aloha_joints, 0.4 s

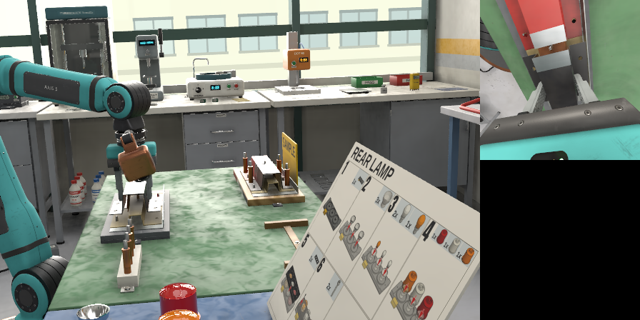R joints 15 -27 126 0 81 58, 368 -83 75, 0 0 -100, 96 29 0, 55. Camera 869 -1365 442, -18 96 -21, 98 18 -4
[0.264, -0.475, 2.202, 0.001, 1.414, 1.015, 0.50]

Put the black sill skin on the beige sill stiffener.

[0.261, -0.471, 2.209, 0.001, 1.403, 1.018, 0.40]
